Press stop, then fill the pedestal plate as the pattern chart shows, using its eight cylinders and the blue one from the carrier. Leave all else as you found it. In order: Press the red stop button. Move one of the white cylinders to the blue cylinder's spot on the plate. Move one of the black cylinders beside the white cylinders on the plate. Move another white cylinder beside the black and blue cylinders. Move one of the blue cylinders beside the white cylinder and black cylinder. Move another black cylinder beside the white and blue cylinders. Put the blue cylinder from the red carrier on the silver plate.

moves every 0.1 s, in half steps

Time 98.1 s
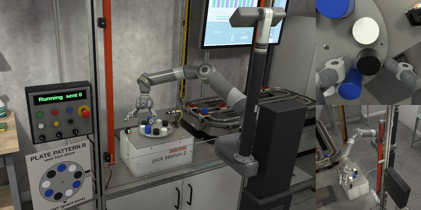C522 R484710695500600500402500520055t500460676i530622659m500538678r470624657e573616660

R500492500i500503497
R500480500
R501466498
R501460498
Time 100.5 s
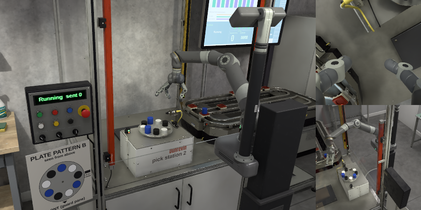C522 R537679739500600500401500513056t500460676i530625656m500538678r470625657e605603667

R570504553500498500500
R570506551500498500500
R571510549500498500500
R568522546500498500500
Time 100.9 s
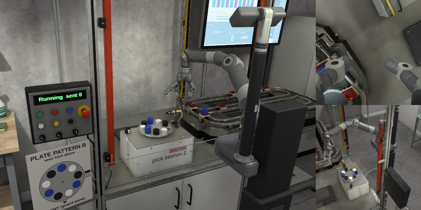C522 R553680750500600500401500511056t500460676i530625656m500538678r470625657e611605670

R568530546501498498500
R568534546501498498500
R568534546500498500500
R571534545500498500500e529532520
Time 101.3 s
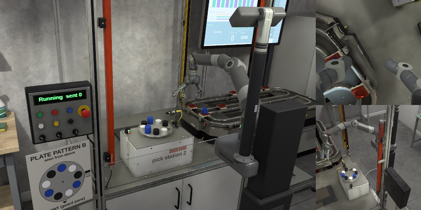C522 R568688760500600499400500509056t500460676i530625656m500538678r470625657e616611674

R570532542502498501500e531530519
R564528540e524528516
R558524538e515530517
R555526536501500498500e511534515
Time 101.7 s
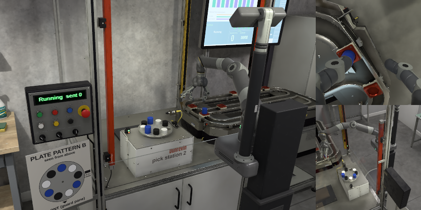C522 R581693768499600500400499508056t500460676i530625656m500538678r470625657e621618678

R552528533
R544530526
R533532519
R524534516
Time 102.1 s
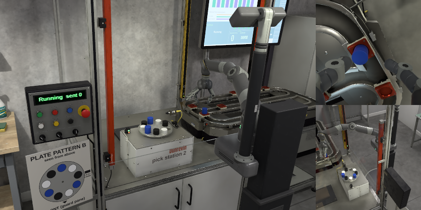C522 R592701775500600500400500508056t500460676i530625656m500538678r470625657e623625681

R520534514
R518530514
R512522509
R505508504
